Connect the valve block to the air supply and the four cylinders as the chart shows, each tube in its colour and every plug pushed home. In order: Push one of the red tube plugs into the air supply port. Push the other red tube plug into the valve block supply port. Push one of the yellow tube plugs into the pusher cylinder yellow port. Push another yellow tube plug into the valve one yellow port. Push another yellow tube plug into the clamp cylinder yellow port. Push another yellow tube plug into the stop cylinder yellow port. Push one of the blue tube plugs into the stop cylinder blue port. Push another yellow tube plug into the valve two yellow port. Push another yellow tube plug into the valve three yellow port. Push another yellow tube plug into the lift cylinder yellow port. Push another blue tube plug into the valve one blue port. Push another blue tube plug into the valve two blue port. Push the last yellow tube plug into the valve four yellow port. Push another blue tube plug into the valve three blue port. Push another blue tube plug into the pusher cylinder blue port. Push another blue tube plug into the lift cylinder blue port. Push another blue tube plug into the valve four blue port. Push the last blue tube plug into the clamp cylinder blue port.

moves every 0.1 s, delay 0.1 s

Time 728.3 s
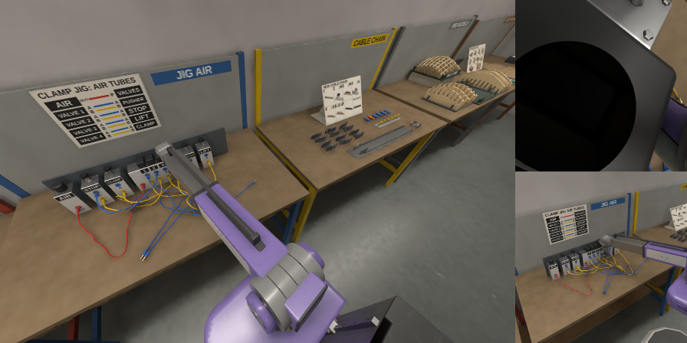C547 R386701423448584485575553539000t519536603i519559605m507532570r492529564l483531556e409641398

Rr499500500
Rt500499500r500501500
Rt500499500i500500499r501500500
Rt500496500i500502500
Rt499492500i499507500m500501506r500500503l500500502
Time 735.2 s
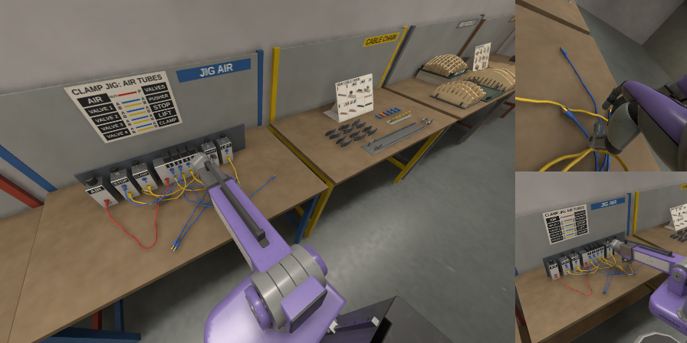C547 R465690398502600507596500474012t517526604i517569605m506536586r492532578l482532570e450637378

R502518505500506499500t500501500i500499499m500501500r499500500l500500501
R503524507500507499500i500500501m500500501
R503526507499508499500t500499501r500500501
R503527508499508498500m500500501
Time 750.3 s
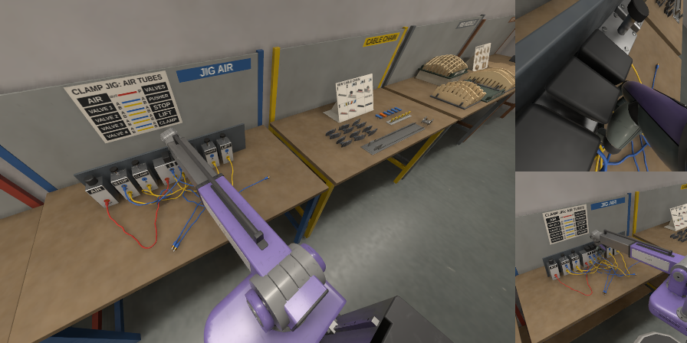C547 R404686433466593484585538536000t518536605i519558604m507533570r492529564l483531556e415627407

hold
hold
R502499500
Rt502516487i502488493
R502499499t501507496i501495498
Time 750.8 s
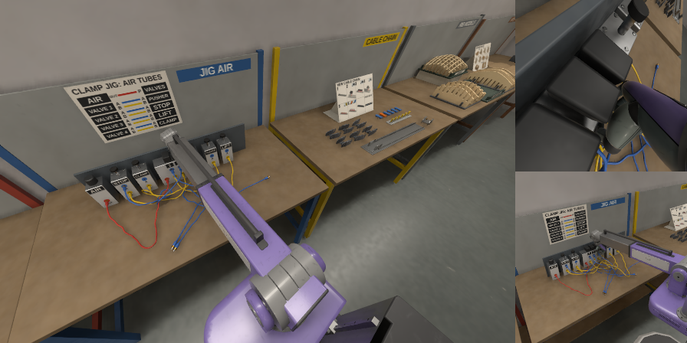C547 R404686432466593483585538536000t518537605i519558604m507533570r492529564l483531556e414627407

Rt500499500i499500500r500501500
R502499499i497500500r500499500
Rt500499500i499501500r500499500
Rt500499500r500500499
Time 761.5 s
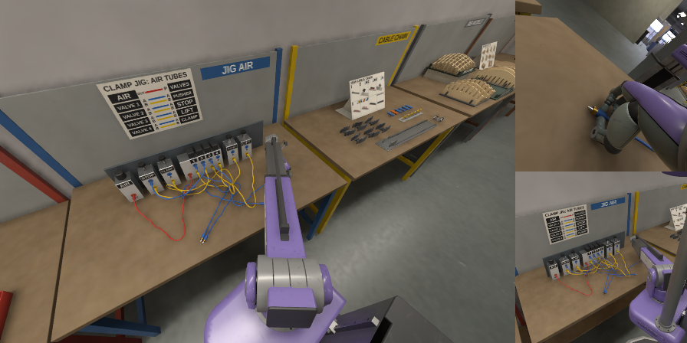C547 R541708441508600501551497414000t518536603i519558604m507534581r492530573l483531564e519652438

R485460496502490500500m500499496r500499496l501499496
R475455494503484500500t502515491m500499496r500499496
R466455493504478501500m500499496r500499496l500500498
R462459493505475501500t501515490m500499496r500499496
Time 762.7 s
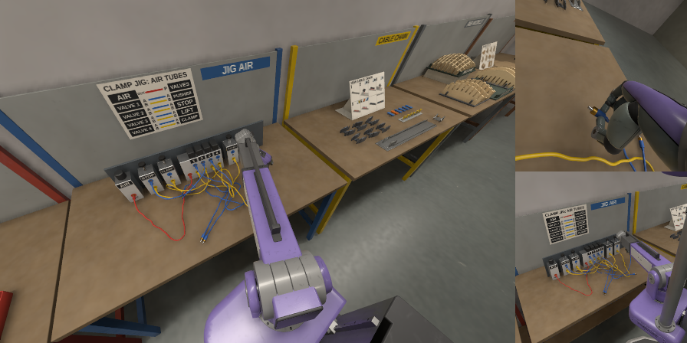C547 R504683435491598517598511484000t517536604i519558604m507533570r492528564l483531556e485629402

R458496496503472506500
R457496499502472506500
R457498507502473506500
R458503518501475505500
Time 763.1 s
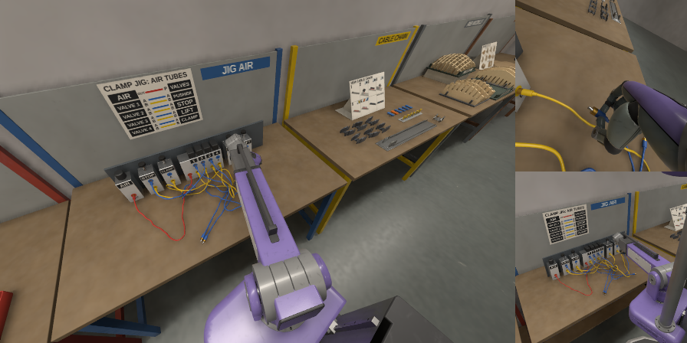C547 R488682434479597515596518520000t517536604i519558604m507533570r492528564l483531556e479627393

R463507527501478503500
R470511530500483502500
R479510526500489501500
R486508520500493501500
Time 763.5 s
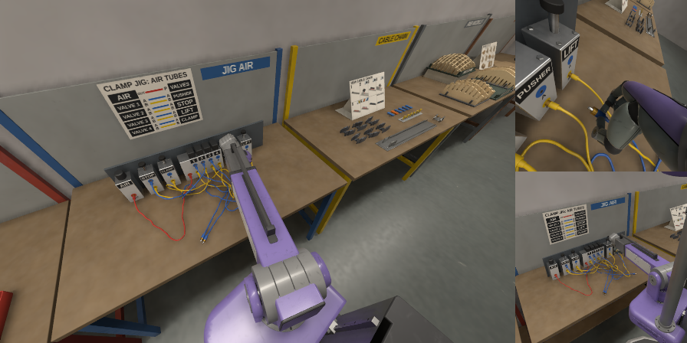C547 R474685443473596509587521545000t517536604i519558604m507533570r492528564l483531556e473630400

R492504512
R496501506501498501500
R499500501
hold
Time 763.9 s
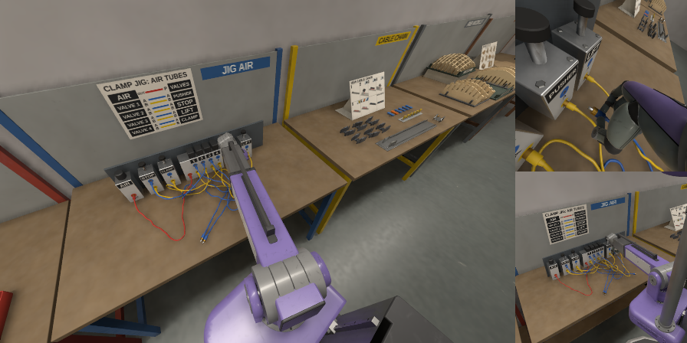C547 R471687447472596507585521549000t517536604i519558604m507533570r492528564l483531556e472631403

hold
R501499500
hold
R502499500t502515489i503485490r499501499
hold
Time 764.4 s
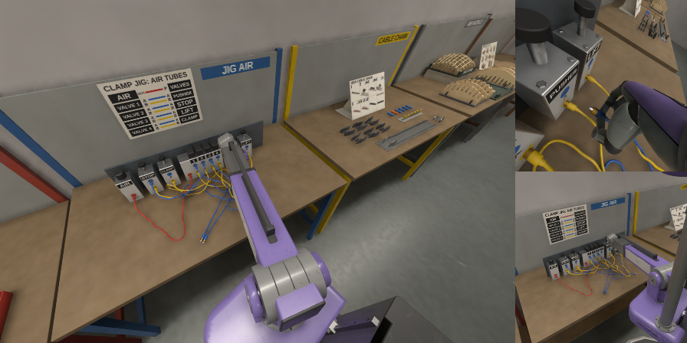C547 R471687447472596508585521549000t517536604i519558604m507533570r492528564l483531556e472631403

hold
hold
R497497507496501498500
R493495514492501495500
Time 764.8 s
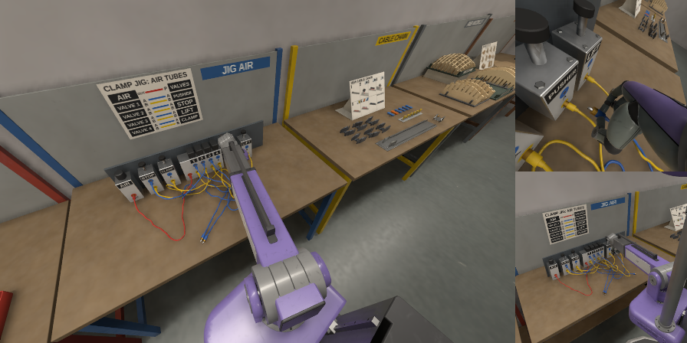C547 R471687448472596507585521549000t517537604i520558604m507533570r492529564l483531556e472631404

R490495521490501494500
R490496521492500495500
R491496517494500497500
R493497511496500498500
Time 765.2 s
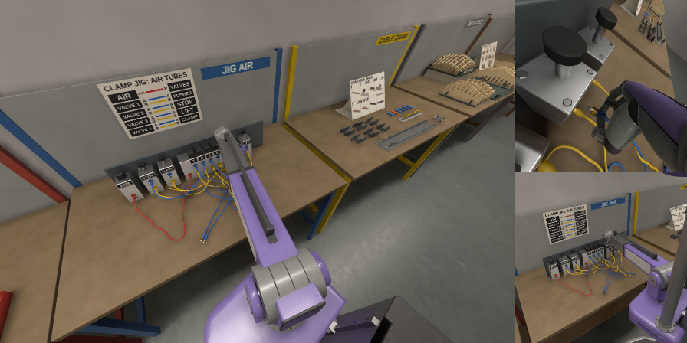C547 R468685455479598496587521546000t517537604i520558604m507533570r492529564l483531556e465629417

R496498506
R499499503
R500499501500500500500
hold
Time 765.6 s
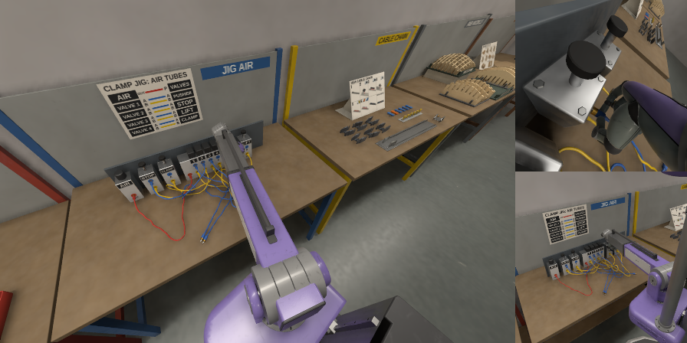C547 R467685457480598494587521545000t517537604i520558604m507533570r492529564l483531556e463629420

hold
hold
hold
R500499499
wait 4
Rt503515488l500500501
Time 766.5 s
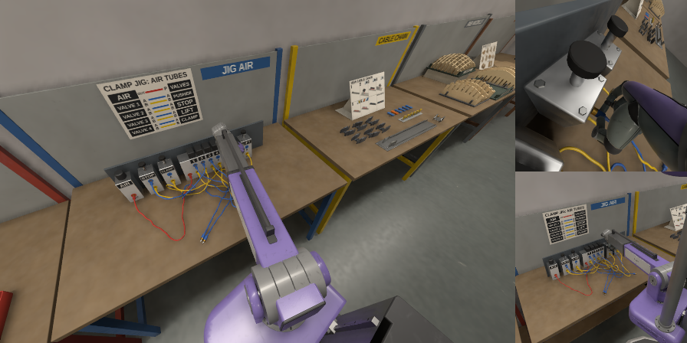C547 R466685457480598494587521545000t517537604i520558604m507533570r492529564l483531556e463629420

hold
hold
R500499501
R499499502
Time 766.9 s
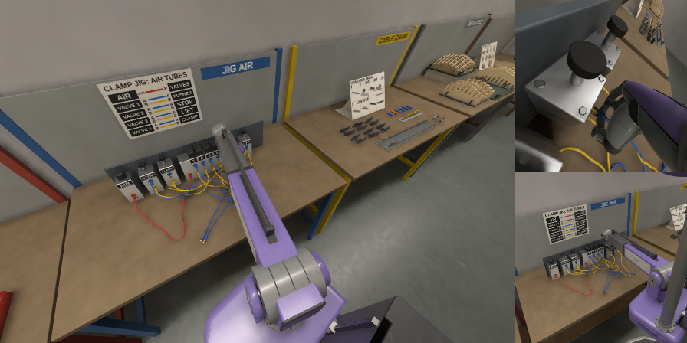C547 R466685457480598494587521545000t518537604i520558604m507533570r492529564l483531557e463629420

R498499504i502485491
R498499504
R498499504
hold
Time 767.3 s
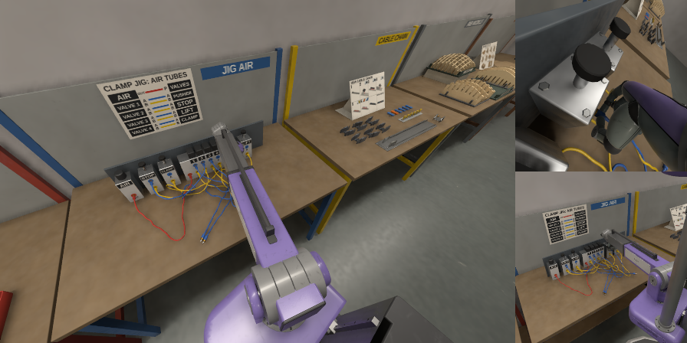C547 R466685458480598494587521545000t517537604i520559605m507533570r492529564l483531557e462629422

hold
hold
R499499502
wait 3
R499499502
R498498503
R498498503499500499500
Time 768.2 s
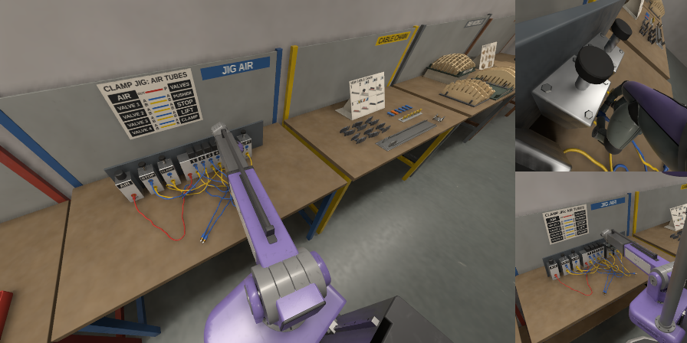C547 R465685459480598494587521545000t517537604i520559605m507533570r492529564l483531557e462629422

R498497504497499498500
R497498503497500498500
R497498503499503499500
R497499503501503501500
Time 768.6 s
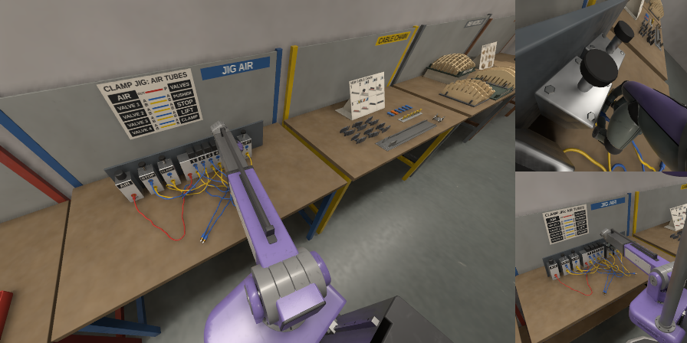C547 R465685459481598492588520544000t516537604i520559605m507533570r492529564l483531557e460629424

R498500503502500502500
R498500504503496502500
R499500504503495502500
R499500503503497502500
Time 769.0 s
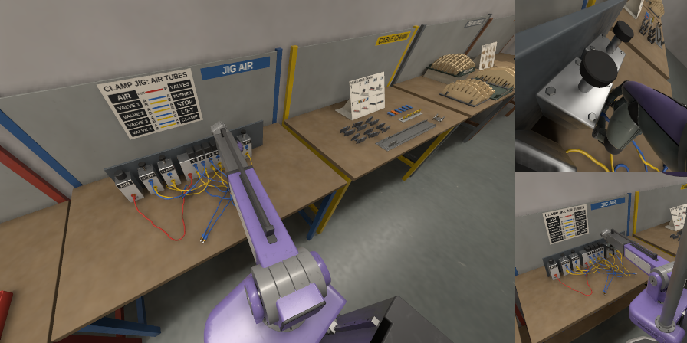C547 R465685460479598495586521546000t517537604i520559605m507533570r492529564l483531557e462629423

R498500503503501501500
R497499503501502500500
R497499504498502499500
R498498504497500499500
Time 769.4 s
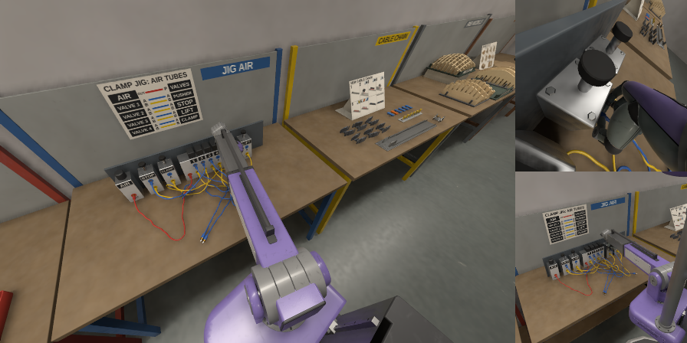C546 R464685460479598496587521545000t516537604i520559605m507533570r492529564l483531557e461629423

hold
R498499504
Rt505515488
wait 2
R500499499
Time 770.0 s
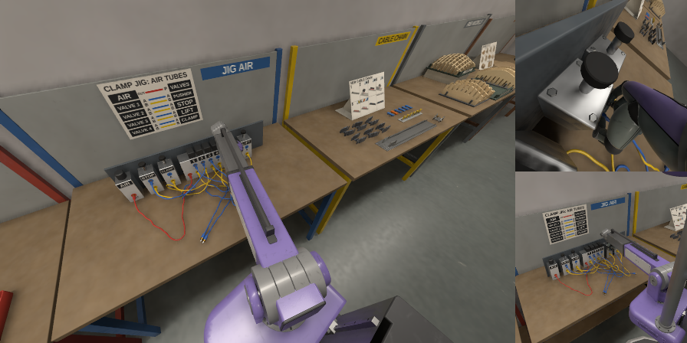C546 R464685460479598494587521545000t516537604i520559605m507533570r492529564l483531557e461629424

R502499495
R502499495
hold
hold
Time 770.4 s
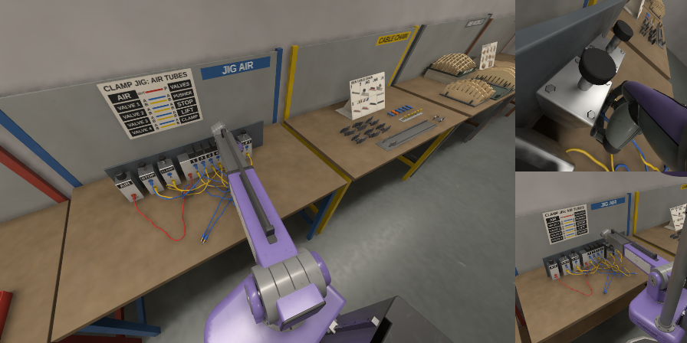C547 R465685458479598494587521545000t519537604i520558605m507533570r492529564l483531557e462629422

Rt501512491i501488493r500500499
R502499498t500504497i500496498
Rt500499500i499500500r499500500
Ri496501500r499500500
Rt500499500r500500499
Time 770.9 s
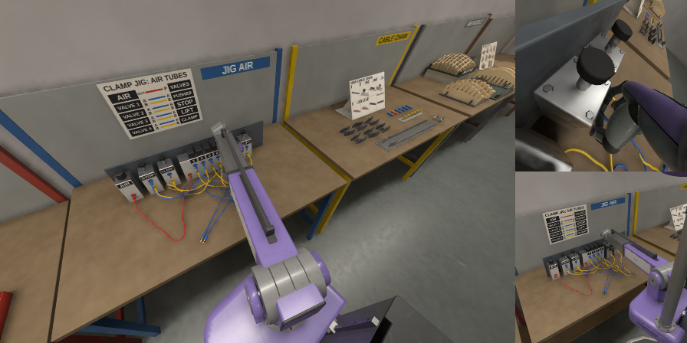C547 R465685458479598494587521545000t520536604i521560606m507533570r492529565l483531557e462629422

Rt500499500i500501500r500500499
Rt499497501i499502500
R501499499t498493500i499507500m500500505r500500503l500500502
Rt497490499i497510500m500501510r500499505l500499506
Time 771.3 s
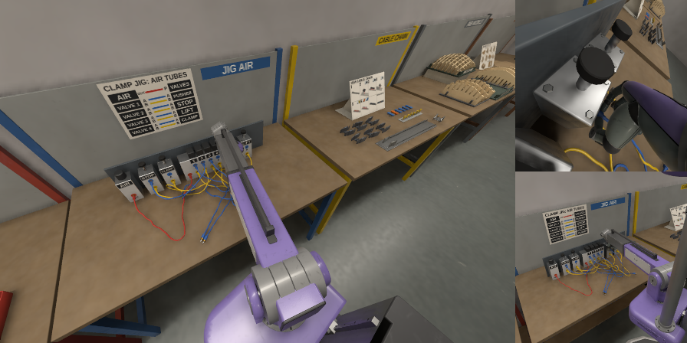C547 R465685458479598494587521545001t519532605i520563606m507533571r492528565l483531557e462629422

Rt499493499i498507500m500502511r500502509l500500510
Rt499497499m499503510r500502507l500500505
Ri500499499m499503507r500501504l500501507
Rt500501500m500502505r500501503l500501506
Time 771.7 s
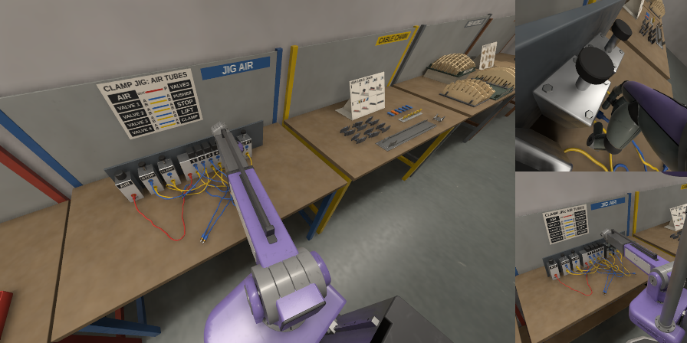C547 R465685458479598494587521545012t517525604i518570606m506535584r492530574l482531565e462629422

Rr500501503
R501497499m500500502l500501502
R502489498r499501502l500501502
R504481495
